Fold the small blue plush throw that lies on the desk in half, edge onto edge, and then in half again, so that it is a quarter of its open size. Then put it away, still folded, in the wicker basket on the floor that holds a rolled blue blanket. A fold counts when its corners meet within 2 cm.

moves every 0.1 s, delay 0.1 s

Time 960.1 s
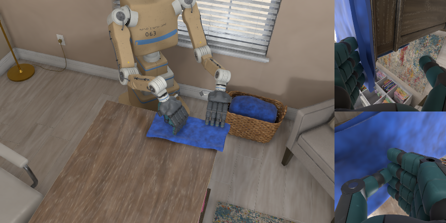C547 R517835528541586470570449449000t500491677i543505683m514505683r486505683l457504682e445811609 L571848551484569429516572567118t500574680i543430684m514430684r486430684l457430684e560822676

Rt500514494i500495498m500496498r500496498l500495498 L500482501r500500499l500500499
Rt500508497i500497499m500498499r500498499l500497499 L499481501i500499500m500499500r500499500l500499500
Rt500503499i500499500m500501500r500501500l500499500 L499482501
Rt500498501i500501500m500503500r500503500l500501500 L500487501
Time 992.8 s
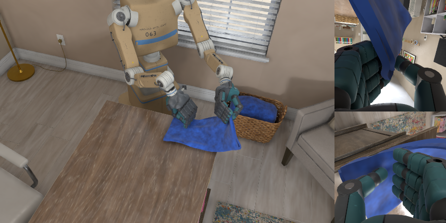C547 R529834540545585472572447455009t500481680i543516683m514516683r486516683l457516683e453816615 L577792512499519402600508501001t500518681i543491684m514491684r486491684l457491684e561798657

L487490503499505491500
L487492504499505491500
L487492504499505492500
L487493504499505492500
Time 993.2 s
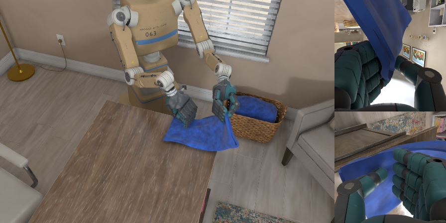C547 R529834540545585472572447455009t500481680i543516683m514516683r486516683l457516683e453816615 L572789513495518402600495493001t500517681i543491684m514490684r486491684l457491684e560798657

L486492504498506492500
L486493505498506492500
L487493505499505492500
L486493504499505492500
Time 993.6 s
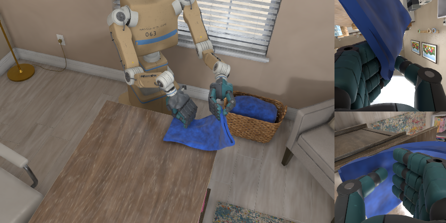C547 R529834540545585472572447455009t500481680i543516683m514516683r486516683l457516683e452816615 L566787514489517402597482486001t500517681i543491684m514490684r486490684l457491684e559799658

L486493504499506492500
L487493505499506492500
L487492505499505492500t500485494i500507497m500507497r500507497l500507497
L490495504499504494500t500486495i500506497m500506497r500506497l500506497
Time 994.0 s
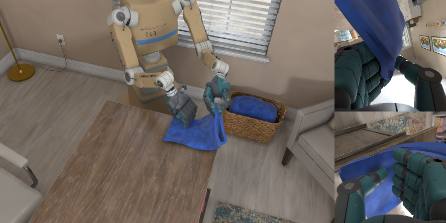C547 R529834540545585472572447455009t500481680i543516683m514516683r486516683l457516683e452816615 L560784515483518403593470479001t500517681i543490684m514490684r486490684l457491684e558799657

L495497503
L499498502500501499500
hold
hold
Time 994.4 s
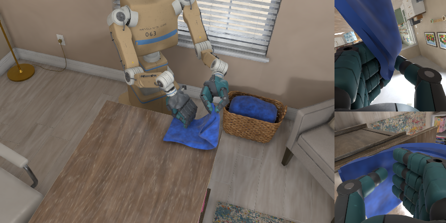C547 R529834540545585472572447455009t500481680i543516683m514516683r486516683l457516683e453816615 L558784515481518403591466476001t500517681i543490684m514490684r486490684l457490684e558799657

Rt500498501
hold
Lt500485494i500507497m500507497r500507497l500507497
hold
